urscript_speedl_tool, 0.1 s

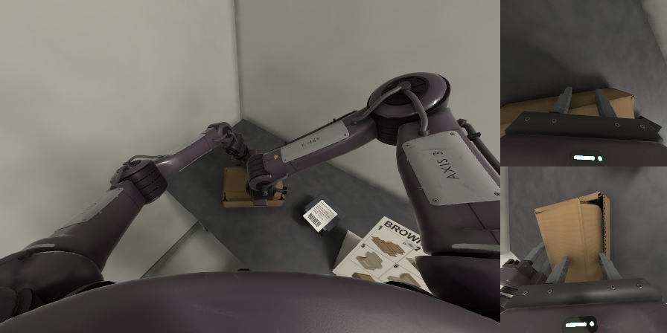R 35 600 332, 1 89 46, 0 46 -89, 57. L 19 644 485, 39 90 17, 92 -38 -8, 45. Base. Head 0 53. Camera 707, 0 80 60, 100 0 0

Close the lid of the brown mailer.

speedl(in_tool([0.009, 0.027, 0.010, -0.66, 0.03, 0.01]), a=5) # right
rq_move(125) # right
speedl(in_tool([0.002, 0.002, 0.003, 0.00, 0.00, 0.00]), a=5) # left
rq_move(150) # left
set_base([0.000, 0.000, 0.00])
set_head([0.00, 0.00])
